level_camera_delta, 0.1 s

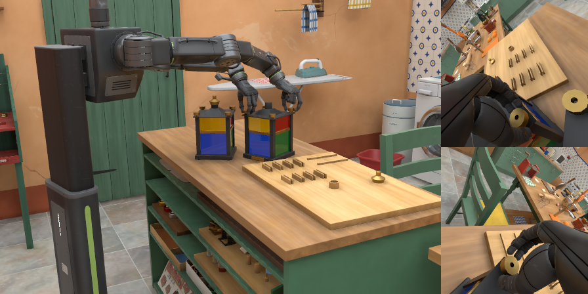R 265 377 1925, 0 100 0, 89 0 -46, 29, tips 12 18 105, 20 60 105, 5 60 105, -9 34 52, -18 34 46. L 89 379 1912, 0 100 0, -60 0 80, 28, tips 13 -18 105, 21 -59 105, 5 -59 105, -8 -34 52, -18 -34 46. Base. Camera 572, -1 26 96, 100 3 0

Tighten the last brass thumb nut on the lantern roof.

R500500500500456500501t500500500i500500500m500500500r500500501l500500500 L500500501500455500501t500500500i500500500m500499500r500500502l501501502 B500500500
